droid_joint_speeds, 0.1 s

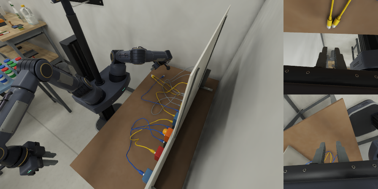R joints 27 17 -39 70 15 90 -132, 315 -566 1073, 11 28 -95, -93 37 0, 25. L joints -29 72 -89 104 -150 -77 -66, 292 375 904, -60 6 -80, -9 -100 0, 16. Torso joints 512. Base. Camera 753 -469 1652, -39 53 -76, 85 53 -6

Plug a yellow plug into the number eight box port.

[0.01, 0.01, 0.00, 0.04, 0.01, -0.05, -0.02, 0.77, -0.27, 0.27, 0.16, 0.13, 0.00, 0.37, -0.35, 0.85, 0.016, 0.000, 0.000, 0.00]
